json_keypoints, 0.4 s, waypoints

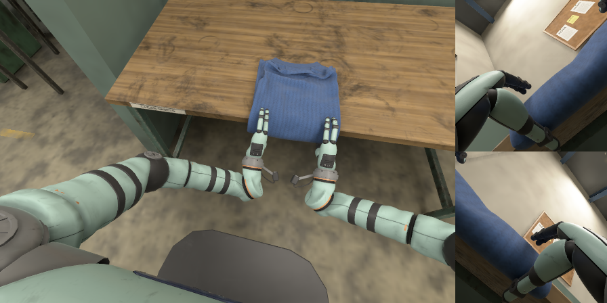R 546 -164 -8, 98 4 -20, 20 1 98, 81, tips 13 -10 103, 18 89 104, 3 90 105. L 539 20 -6, 98 4 -20, -20 -1 -98, 81, tips 13 10 103, 18 -89 104, 3 -89 105. Base. Head 14 52. Camera 150 17 511, 45 15 -88, 24 -97 -4
{"right": {"points": [428.6, -169.0, 16.8, 535.7, -165.0, -56.9, 556.2, -163.9, 41.5], "thumb": [12.7, -10.4, 103.3], "index": [18.0, 88.8, 104.4], "middle": [3.3, 89.6, 104.9]}, "left": {"points": [421.2, 14.7, 18.5, 528.5, 19.2, -54.8, 548.7, 20.0, 43.7], "thumb": [12.9, 10.4, 103.3], "index": [17.6, -88.7, 104.4], "middle": [3.0, -89.4, 105.0]}, "base": [0.0, 0.0, 0.000], "head": [0.243, 0.908]}

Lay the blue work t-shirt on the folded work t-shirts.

{"right": {"points": [427.9, -169.3, 18.8, 535.4, -165.3, -53.3, 555.2, -164.2, 41.6], "thumb": [12.9, -1.6, 106.2], "index": [18.0, 81.8, 107.1], "middle": [3.3, 84.3, 105.7]}, "left": {"points": [419.8, 14.4, 19.6, 527.6, 18.9, -51.0, 546.7, 19.7, 41.7], "thumb": [13.1, -0.5, 106.0], "index": [17.6, -82.3, 106.1], "middle": [3.0, -84.7, 106.0]}, "base": [-0.2, 0.0, 0.000], "head": [0.242, 0.908]}
